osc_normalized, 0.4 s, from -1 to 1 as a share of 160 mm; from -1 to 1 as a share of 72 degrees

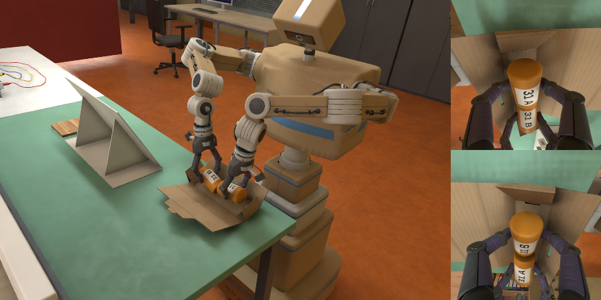R 451 -41 57, 0 19 -98, -100 -1 0, 42, tips 0 -29 145, 0 29 146. L 451 76 59, 0 -19 -98, 100 1 0, 41, tips 0 29 145, 0 -29 146. Base. Camera 1090 654 695, -62 -61 -49, -72 69 6

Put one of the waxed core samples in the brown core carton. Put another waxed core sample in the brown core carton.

[-0.076, 0.006, -0.125, 0.005, 0.004, -0.001, 0.58, 0.000, 0.000, 0.000, 0.000, 0.000, 0.000, -0.074, -0.007, -0.138, 0.000, 0.000, 0.000, 0.58, 0.000, 0.000, 0.000, 0.000, 0.000, 0.000, 0.000, 0.000, 0.000]
